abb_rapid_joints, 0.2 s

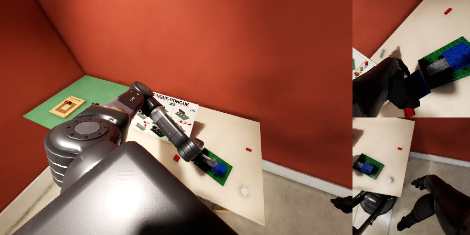R joints 67 80 -65 111 -80 84 -144, 333 -330 307, -57 29 -77, 81 8 -58, 96, tips 15 -12 123, 21 106 124, 4 106 125, -13 107 122, -28 104 102. L joints 61 39 -109 127 18 -86 111, 300 119 93, -11 -3 -99, -98 -15 11, 24, tips 16 -20 107, 17 -72 107, 6 -45 63, -10 -42 56, -22 -42 51. Torso joints 397. Base. Head 40 52. Camera 48 47 722, 47 40 -79, 64 -77 0
T_ROB_R: MoveAbsJ [66.8,79.5,-64.8,110.5,-80.0,83.7,-143.7], vmax, fine, tool0;
T_ROB_R: g_MoveTo 96.0;
T_ROB_R: Set_thumb [14.9,-12.0,123.1];
T_ROB_R: Set_index [21.1,105.7,124.2];
T_ROB_R: Set_middle [4.0,106.3,125.3];
T_ROB_R: Set_ring [-12.5,106.7,121.6];
T_ROB_R: Set_little [-28.1,104.4,102.2];
T_ROB_L: MoveAbsJ [60.5,39.3,-109.4,127.3,17.9,-85.6,110.9], vmax, fine, tool0;
T_ROB_L: g_MoveTo 23.8;
T_ROB_L: Set_thumb [16.3,-19.6,107.1];
T_ROB_L: Set_index [16.6,-72.2,107.4];
T_ROB_L: Set_middle [6.4,-44.7,63.0];
T_ROB_L: Set_ring [-10.5,-42.3,56.1];
T_ROB_L: Set_little [-22.1,-42.1,51.0];
Set_torso [397.4];
Set_base [0.0,0.0,0.0];
Set_head [39.9,52.0];

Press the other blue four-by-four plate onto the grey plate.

T_ROB_L: MoveAbsJ [62.0,36.1,-108.8,123.4,19.6,-81.6,105.9], vmax, fine, tool0;
T_ROB_L: g_MoveTo 8.7;
T_ROB_L: Set_thumb [16.3,-28.5,104.6];
T_ROB_L: Set_index [17.8,-63.6,104.2];
T_ROB_L: Set_middle [6.4,-44.7,62.9];
T_ROB_L: Set_ring [-10.2,-42.1,56.4];
T_ROB_L: Set_little [-21.7,-42.1,50.8];
Set_base [0.1,0.2,0.0];
